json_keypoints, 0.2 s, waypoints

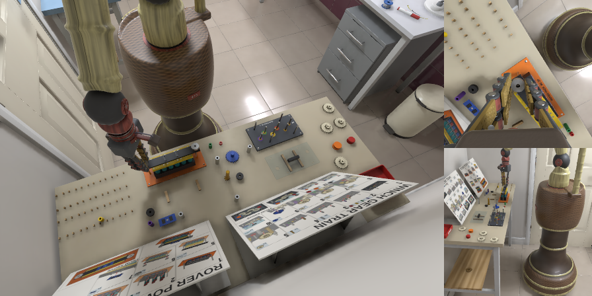R 422 -316 106, 0 -1 -100, -71 70 -1, 23. Base. Camera 813 -298 774, -38 28 -88, 57 82 2
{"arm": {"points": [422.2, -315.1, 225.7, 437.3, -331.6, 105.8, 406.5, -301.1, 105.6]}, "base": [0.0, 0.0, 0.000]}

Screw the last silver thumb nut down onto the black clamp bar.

{"arm": {"points": [421.5, -313.6, 225.1, 423.9, -323.1, 105.1, 418.5, -303.8, 105.1]}, "base": [0.1, 0.1, 0.000]}
